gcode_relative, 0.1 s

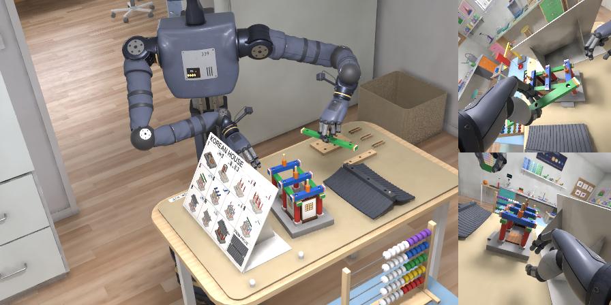R 328 171 119, 26 40 -88, 92 17 35, 31, tips 15 24 124, 24 70 126, 6 70 126, -10 40 66, -21 39 60. L 416 425 266, -1 0 -100, -75 66 0, 13, tips 14 -33 124, 24 -61 125, 7 -62 125, -11 -43 56, -22 -42 51. Base. Camera 1990 133 1263, -84 -3 -55, 3 100 -9

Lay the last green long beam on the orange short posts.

T1 G91 G1 X0.0 Y0.0 Z0.0 A0.0 B0.0 C0.0 S31.7
T2 G91 G1 X7.3 Y-12.7 Z0.3 A0.1 B0.2 C-3.5 S0.4
